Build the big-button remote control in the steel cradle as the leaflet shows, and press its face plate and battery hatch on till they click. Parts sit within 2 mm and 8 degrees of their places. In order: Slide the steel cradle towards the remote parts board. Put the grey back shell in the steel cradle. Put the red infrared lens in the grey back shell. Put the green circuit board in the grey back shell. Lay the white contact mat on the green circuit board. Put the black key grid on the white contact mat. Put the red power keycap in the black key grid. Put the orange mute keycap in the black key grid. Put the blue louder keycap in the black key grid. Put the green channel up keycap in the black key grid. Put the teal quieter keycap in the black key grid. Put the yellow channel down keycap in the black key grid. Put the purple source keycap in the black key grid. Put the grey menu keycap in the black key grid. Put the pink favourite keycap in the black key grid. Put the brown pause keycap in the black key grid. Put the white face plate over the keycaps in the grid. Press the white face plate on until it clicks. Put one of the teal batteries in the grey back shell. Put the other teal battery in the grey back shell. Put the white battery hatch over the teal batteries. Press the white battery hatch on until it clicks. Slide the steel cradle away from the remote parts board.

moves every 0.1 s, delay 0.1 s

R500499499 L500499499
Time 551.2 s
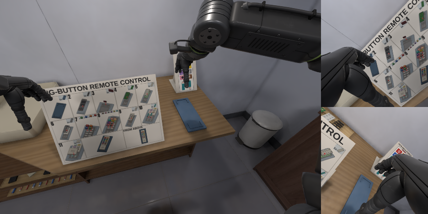C544 R519556349500600500482500598080t513490603i518589604m503589605r489590602l476588586e595523301 L425554307500600500518500402081t513510603i518411604m503410605r489410602l476412586e384510223 E489543

R500497499 L501497499
R500491499e500492500 L501491499e500491501
R501482499e500483500 L501482499e500482501
R501472499e500474500 L500472499e501474500
R501466498e499471500 L500466498e501470500
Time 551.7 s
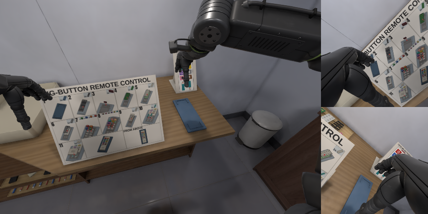C544 R519555349500600500482500598080t513490603i518589604m503589605r489590602l476588586e595523301 L425554307500600500518500402081t513510603i518411604m503410605r489410602l476412586e384510223 E489543

R501466499e499470500 L500465499e501469500
R500468499e499471501 L501468499e501470501
R500471499e499472501 L500471499e500471501
R500471499e499471501 L500471499e500471501
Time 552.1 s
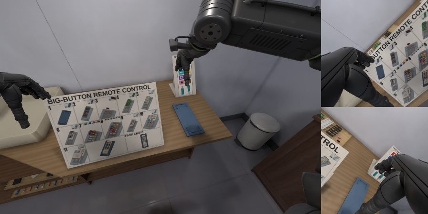C544 R519554349500600500482500598080t513490603i518589604m503589605r489590602l476588586e595523301 L425552307500600500518500402081t513510603i518411604m503410605r489410602l476412586e384510223 E489543

R500473499e500471500 L500473499e500471501
R501478499e501474501 L501478499e499473502
hold
hold
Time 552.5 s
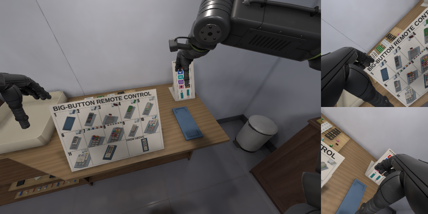C544 R519555349500600500482500598080t513490603i518589604m503589605r489590602l476588586e595523301 L425553307500600500518500402081t513510603i518411604m503410605r489410602l476412586e384510223 E489543

hold
L500498499
hold
hold
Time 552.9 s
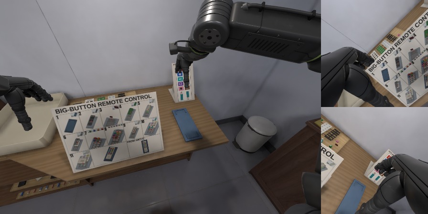C544 R520556349500600500482500598080t513490603i518589604m503589605r489590602l476588586e595524301 L425554307500600500518500402081t513510603i518411604m503410605r489410602l476412586e384510223 E489543

hold
B500501499
R500499499 B502503493
B505507484
B509512473
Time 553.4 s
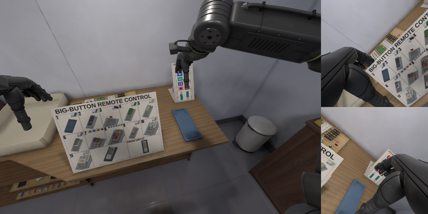C544 R519556349500600500482500598080t513490603i518589604m503589605r489590602l476588586e595524301 L425554307500600500518500402081t513510603i518411604m503410605r489410602l476412586e383511223 E489543

B513517463
B516521453
B519524444
B522528436
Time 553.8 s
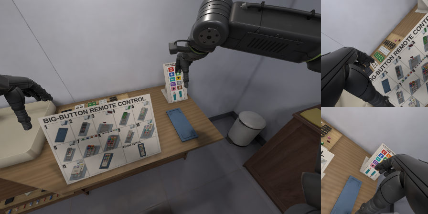C544 R519556349500600500482500598080t513490603i518589604m503589605r489590602l476588586e595524301 L425554307500600500518500402081t513510603i518411604m503410605r489410602l476412586e383510223 E489543

B525531430
B527533424
B528534420
B529535417
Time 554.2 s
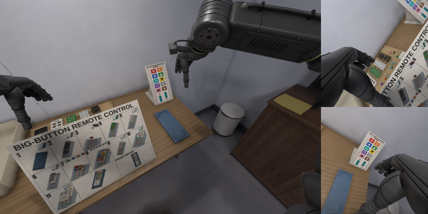C544 R519556349500600500482500598080t513490603i518589604m503589605r489590602l476588586e595524301 L425554307500600500518500402081t513510603i518411604m503410605r489410602l476412586e383510224 E489543

B530536416
B530536416
B529535417
B528534420
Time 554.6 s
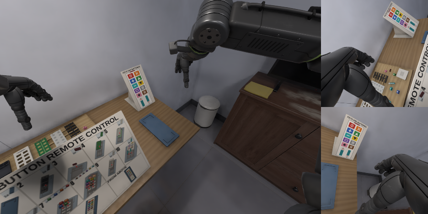C544 R519556349500600500482500598080t513490603i518589604m503589605r489590602l476588586e596524299 L425554307500600500518500402081t513510603i518411604m503410605r489410602l476412586e382510228 E489543

B526533425
B524531430
B522527437
B519524444
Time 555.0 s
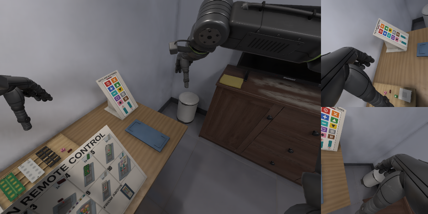C544 R519556349500600500482500598080t513490603i518589604m503589605r489590602l476588586e595523301 L425554307500600500518500402081t513510603i518411604m503410605r489410602l476412586e384510223 E489543

B516520453
B512517463
L502499498 B509512474
B505507484
